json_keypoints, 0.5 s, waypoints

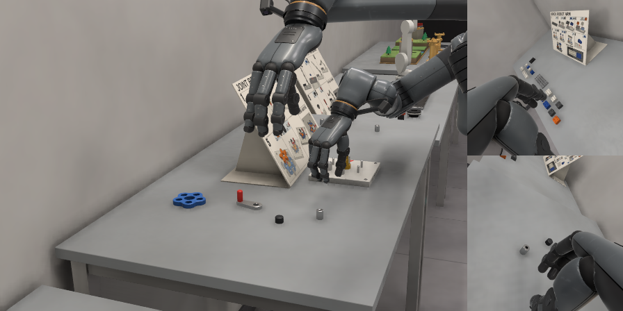R 388 224 897, -2 1 -100, 47 88 0, 33, tips 16 22 123, 26 72 125, 6 72 125, -13 40 67. L 349 698 1154, 0 0 -100, -15 -99 0, 96, tips 17 13 122, 29 -106 123, 6 -107 125, -18 -107 121. Camera 48 1517 1373, 39 -87 -31, -91 -40 -3
{"right": {"points": [390.3, 222.8, 1016.8, 375.9, 200.6, 896.7, 400.8, 247.7, 896.9], "thumb": [16.4, 21.8, 123.4], "index": [25.8, 71.5, 124.7], "middle": [5.6, 71.7, 124.7], "ring": [-13.1, 40.5, 66.5]}, "left": {"points": [348.4, 698.0, 1273.8, 340.1, 641.0, 1153.6, 357.1, 755.7, 1154.0], "thumb": [16.9, 12.7, 122.0], "index": [29.1, -106.0, 123.5], "middle": [5.6, -106.9, 124.6], "ring": [-18.0, -107.0, 121.0]}}

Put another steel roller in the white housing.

{"right": {"points": [383.1, 302.7, 999.8, 369.1, 279.2, 879.9, 394.5, 326.2, 879.6], "thumb": [16.5, 21.6, 123.4], "index": [25.4, 71.4, 124.6], "middle": [5.6, 72.0, 124.7], "ring": [-13.2, 40.5, 66.6]}, "left": {"points": [348.7, 698.3, 1273.6, 340.4, 641.1, 1153.5, 357.4, 755.8, 1153.7]}}
